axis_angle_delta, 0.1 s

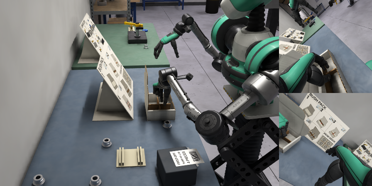R 306 -394 188, 0 0 -100, 100 0 0, 96, tips 15 -12 123, 21 106 124, 4 106 125, -13 107 122, -28 104 102. L 355 -128 54, 2 -2 -100, -5 100 -2, 18, tips 15 -30 125, 24 -63 125, 6 -63 125, -10 -41 66, -21 -39 59. Base. Camera 548 1037 717, -5 -88 -47, -100 6 -1

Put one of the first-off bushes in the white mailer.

left position: -0.1 0.2 2.2; rotation: 0.02 0.01 1.00 1.5; gripper: 1.8; thumb: 0.0 0.0 0.0; index: 0.0 0.0 0.0; middle: 0.0 0.0 0.0; ring: 0.0 0.0 0.0; little: 0.0 0.0 0.0
base: 0.0 0.0 0.0
